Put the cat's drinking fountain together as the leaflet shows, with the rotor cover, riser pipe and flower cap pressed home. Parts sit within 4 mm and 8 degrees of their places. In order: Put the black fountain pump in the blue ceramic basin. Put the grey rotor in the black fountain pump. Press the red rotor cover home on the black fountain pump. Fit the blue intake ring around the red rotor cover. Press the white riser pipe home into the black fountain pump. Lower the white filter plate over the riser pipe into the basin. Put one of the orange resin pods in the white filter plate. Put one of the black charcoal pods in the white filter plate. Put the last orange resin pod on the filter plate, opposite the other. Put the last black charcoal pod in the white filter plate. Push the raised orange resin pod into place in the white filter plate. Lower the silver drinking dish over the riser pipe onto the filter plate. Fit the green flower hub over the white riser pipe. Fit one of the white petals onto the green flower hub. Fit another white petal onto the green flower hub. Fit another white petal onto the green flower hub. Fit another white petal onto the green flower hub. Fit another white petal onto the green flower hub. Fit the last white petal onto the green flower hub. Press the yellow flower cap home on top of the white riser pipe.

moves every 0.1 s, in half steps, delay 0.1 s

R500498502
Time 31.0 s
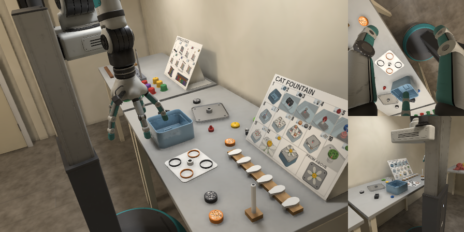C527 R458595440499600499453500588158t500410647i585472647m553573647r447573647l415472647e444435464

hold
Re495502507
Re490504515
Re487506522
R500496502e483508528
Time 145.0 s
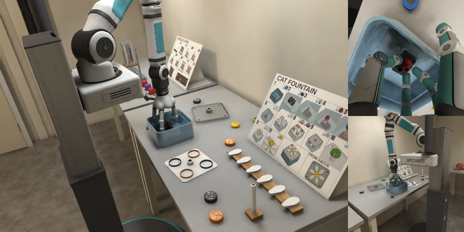C527 R471655546500600500599500510030t500474647i589471645m514518646r488517646l411471645e470491545

Rr497503500
Rr498503501
R501498498
R501490498
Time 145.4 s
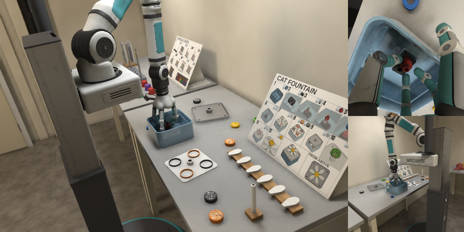C527 R471655546500600500599500510035t500474647i589471645m515521646r485520646l411471645e470491545

R499480497
R499468497
R501462498
R501466498
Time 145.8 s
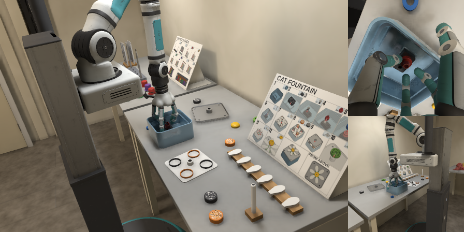C527 R471651546500600500599500510036t500474647i589471645m515521646r485521647l411471645e468487542

R499472497
R499478497
R499484497
hold
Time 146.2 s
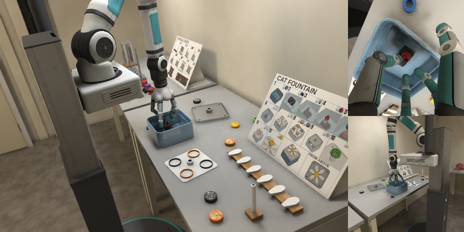C527 R471645546500600500599499510036t500474647i589471645m515521646r485521647l411471645e465481538

hold
hold
R493482502500492500500t500499500i518494489m501501500r499501500l480494488
R483468507499486502500t500495500m503504500r497504500l481494489
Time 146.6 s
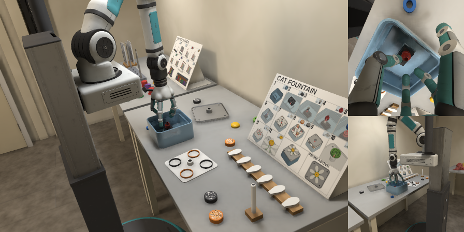C527 R471644546500600500599500510036t500474647i589471645m515521646r485521647l411471645e464480537

R472470516499478502500i515495490l484495489
R465480522500472500500i509497493l491497492
R460490525498470499500i507498494l496499496
R460496527498470499500l493498494
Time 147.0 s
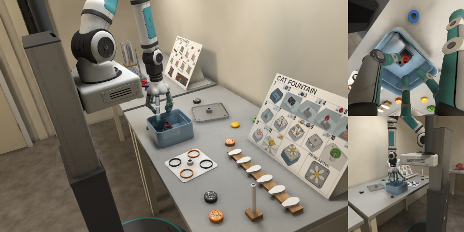C527 R465639551500600500596500528045t500469647i609464632m518525646r482524647l392465634e454475537

R460500527498470499500
R460502525497470501500l496499496
R458500526497468501500l497499497
R458500526500468500500
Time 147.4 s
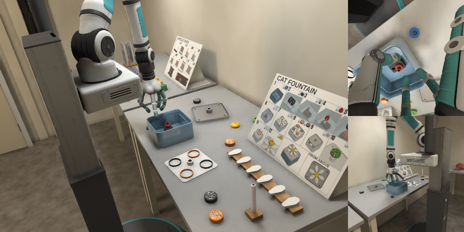C527 R457639556501600497588501547046t500469647i612464630m518525646r482525647l389464630e449476541

R458500526500470500500
R462506526498472499500
R470530520498476499500
R477554512499484502500
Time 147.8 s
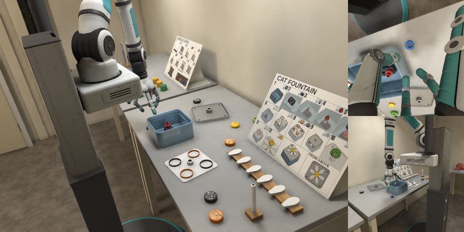C527 R448639563502600496575501566046t500469647i613464629m518525646r482525647l388464630e441477545

R489558507501492503500
R497550501
R499538496
R499528496
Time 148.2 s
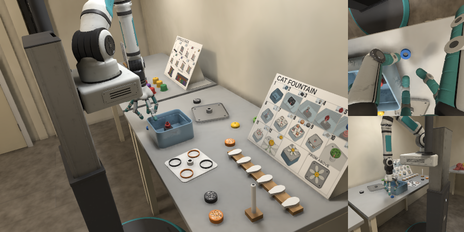C527 R445652565501600496569502572046t500469647i613464629m518525646r482525647l388464630e442489557

R499520497
R499510497501500498500
hold
hold
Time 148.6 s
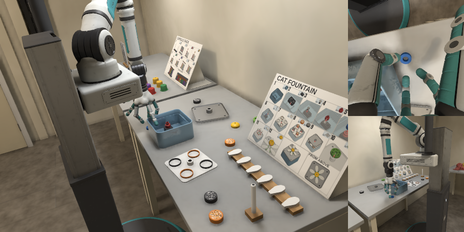C527 R445656565501600496570503572046t500469647i613464629m518525646r482525647l388464630e443492559

hold
R499498497
hold
R499502496
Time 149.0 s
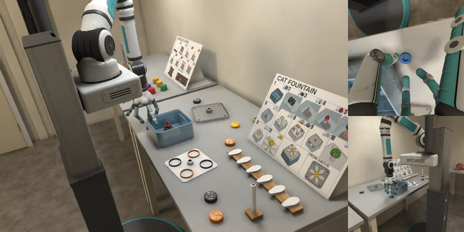C527 R445656565501600496570503572046t500469647i613464629m518525646r482525647l388464630e443492559

R501508496
R501510498
R499510497
R499510496
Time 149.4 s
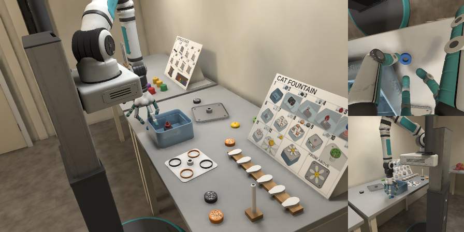C527 R445657565501600495570503572046t500469647i613464629m518525646r482525647l388464630e443493560

R499510496
R499510496e497512510
R498510493
R499522497
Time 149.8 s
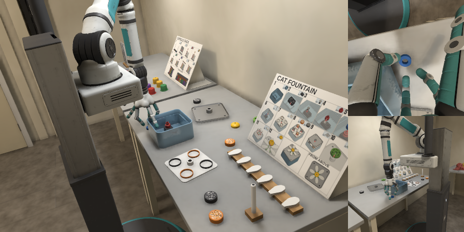C527 R445658565501600496569502572046t500469647i613464629m518525646r482525647l388464630e443494560

R499536496
R499532497e501532523
R497520495501500498500
R500508500e499510516
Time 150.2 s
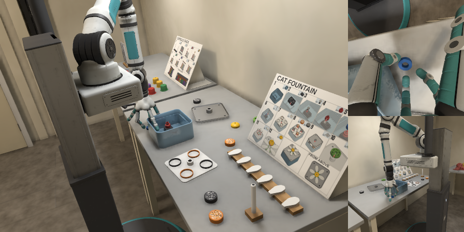C527 R445663565502600494569503572046t500469647i613464629m518525646r482525647l388464630e443499563

R500510494
R501504498
hold
hold
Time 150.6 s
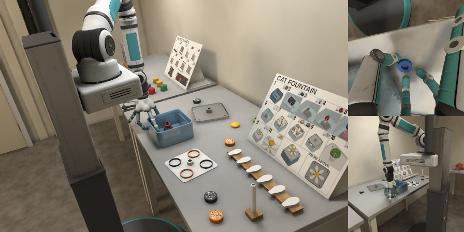C527 R445665565502600494569502572046t500469647i613464629m518525646r482525647l388464630e443501565

hold
hold
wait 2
R499500496500500500500
R498502493
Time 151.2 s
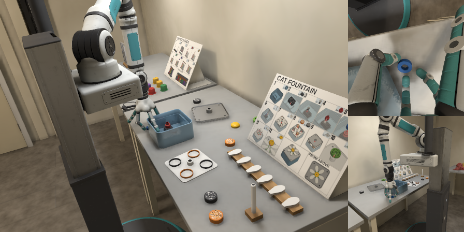C527 R445665565502600495569502572046t500469647i613464629m518525646r482525647l388464630e443501565

hold
R499502496
hold
R499500496
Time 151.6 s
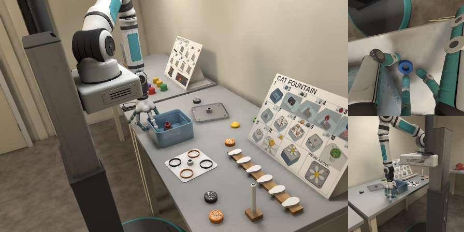C527 R445666564502600494569502572046t500469647i613464629m518525646r482525647l388464630e443502565

hold
hold
hold
hold
R499500496
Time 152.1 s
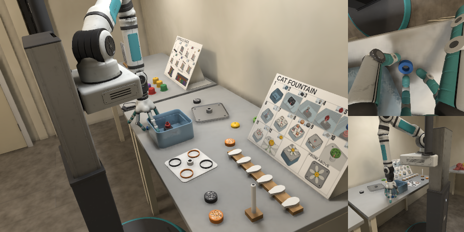C527 R445666564503600494569502572046t500469647i613464629m518525646r482525647l388464630e443502565

hold
hold
hold
Rt500504500m498497500r503496500l499500499
Rt500508500m496495500r505493500
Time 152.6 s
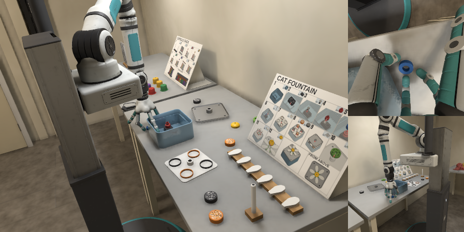C527 R445666564503600494569502572046t500469647i613464629m518525646r482525647l388464630e443502565

Rt500510500m494492500
Rt500506500m496494500r504495499
Rt500505500m497496500r503496499
Rt500502499m499499499r502498499
